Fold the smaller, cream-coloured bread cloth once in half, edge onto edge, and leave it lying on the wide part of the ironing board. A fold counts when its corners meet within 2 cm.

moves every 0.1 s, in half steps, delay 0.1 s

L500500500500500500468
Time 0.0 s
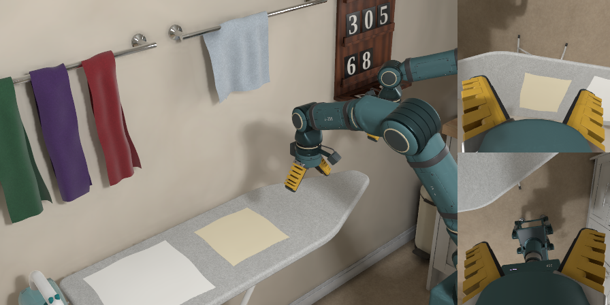C528 R611695639500600500579500561087e685630602 L543700581500600500421500439087e588628513

L499502502500504500500
L493506505500510500500
L488512508500518500500
L485518511500526500500
L480524514500534500500
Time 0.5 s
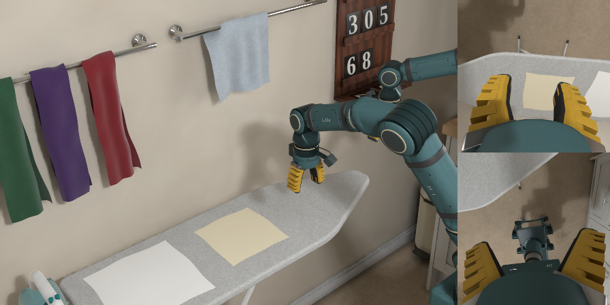C528 R611695639500600500579500561087e685630602 L542701582500600500415500447057e587629514

L474528518500538500500
L471536522500538500500
L467540524500538500500
L464542524500538500500
L464542524502536501500
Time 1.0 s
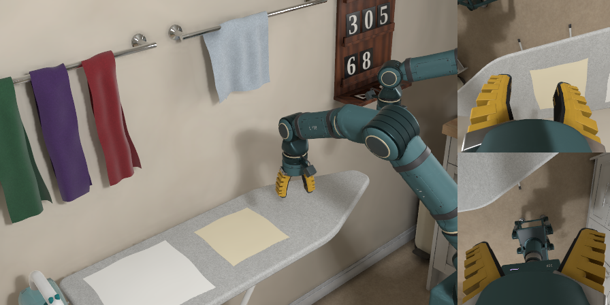C528 R611695639500600500579500561087e685630602 L534710587500600499402500479056e580635520

L465544526502538501500
L465546526500538500500
L467544524500538500500
L467546524502538501500
L468546523502538501500
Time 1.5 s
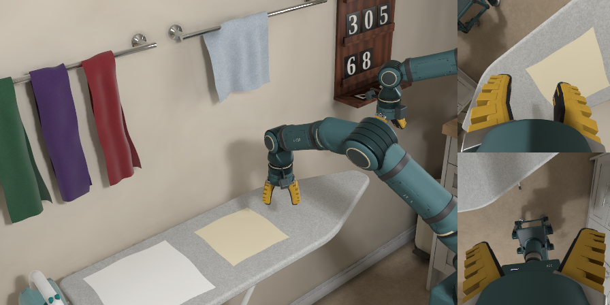C528 R611695639500600500579500561087e685630602 L524723595500600500402500518056e570647530

L469546521500538500500
L471546522500536500500
L471550522502538501500
L472550521502538501500
L473552519502538501500
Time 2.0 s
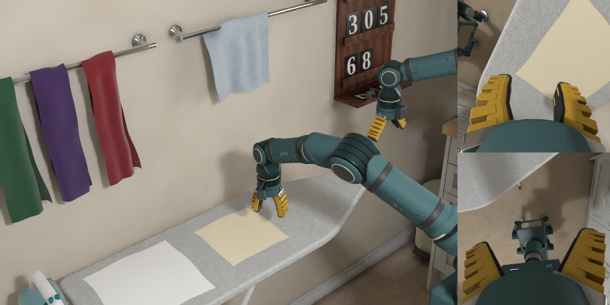C528 R611695639500600500579500561087e685630602 L516736601500600500414500551056e563660536

L476550516500538500500
L481548513500538500500
L487540510502534501500
L490534505502530501500
L495526503500524500500
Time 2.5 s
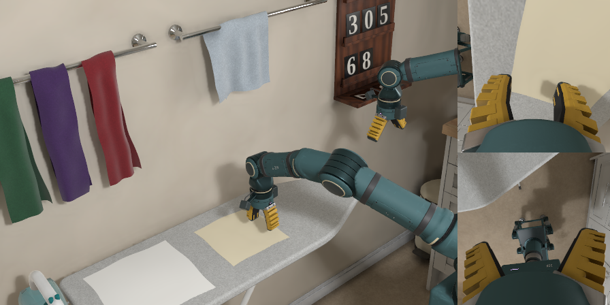C528 R611695639500600500579500561087e685630602 L511747604500600500433500574056e560670540

L497520503500518500500
L499512502
L501506498499504502500
L501500498
L500498500500500500500
